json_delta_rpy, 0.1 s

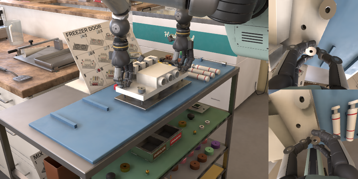R 447 -147 95, 1 0 -100, -20 -98 -1, 16, tips 0 -13 142, 23 4 142, 0 21 148, -23 4 142. L 541 144 92, 0 0 -100, -26 97 0, 16, tips 0 12 142, 23 -2 142, 0 -22 148, -23 -6 143. Base. Camera -230 930 566, 61 -68 -42, -75 -66 -4

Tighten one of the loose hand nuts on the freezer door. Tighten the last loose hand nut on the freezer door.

{"right": {"position": {"x": -0.1, "y": 0.0, "z": 0.5}, "rotation": {"roll": 0.1, "pitch": -0.1, "yaw": -12.6}, "grip": 0.01}, "left": {"position": {"x": 0.3, "y": -1.0, "z": 0.5}, "rotation": {"roll": 0.0, "pitch": -0.1, "yaw": -13.0}, "grip": 0.01}, "base": {"forward": 0.3, "left": 0.0, "turn_left": 0.0}}
